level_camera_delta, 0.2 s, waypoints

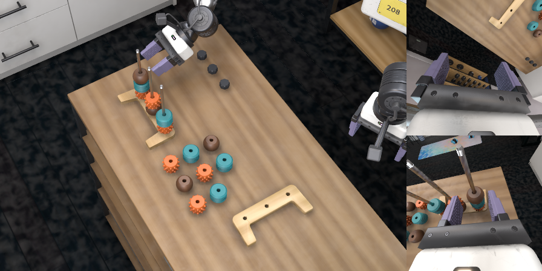R -135 1379 1104, -79 42 -45, -50 0 87, 53. L 360 1132 707, 0 100 0, -81 0 58, 94. Camera 1516, 0 85 53, 100 0 0

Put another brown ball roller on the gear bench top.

R466526480 L500500500
